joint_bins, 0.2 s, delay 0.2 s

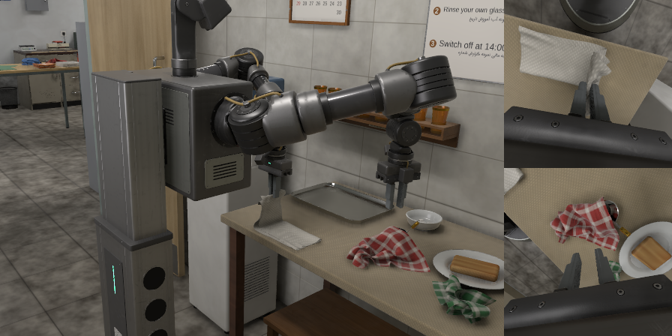R joints 117 46 -127 109 -68 12 79, 494 -365 181, 0 0 -100, 94 -35 0, 24. L joints 102 -1 -112 115 -65 2 24, 388 13 122, 0 -1 -100, 0 100 -1, 8. Torso joints 702. Base. Camera -636 -1086 689, 61 73 -31, 77 -64 2

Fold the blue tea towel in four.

128 128 128 128 128 128 128 56 126 123 128 122 128 129 128 19 128 128 128 128
